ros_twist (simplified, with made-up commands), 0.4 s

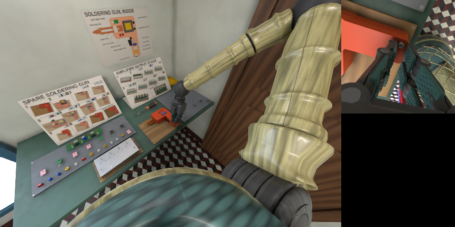R 542 -285 873, -4 13 -99, -96 -27 0, 16. Base. Head -27 47. Camera 122 -37 1455, 61 -30 -73, -45 -89 0

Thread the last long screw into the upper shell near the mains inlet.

twist: {linear: {x: -0.023, y: -0.022, z: 0.000}, angular: {x: 0.00, y: 0.01, z: 1.97}}
gripper: {position: 0.016}
cmd_vel: {linear: {x: 0.000, y: 0.000}, angular: {z: 0.000}}
head: {pan: 0.00, tilt: 0.00}
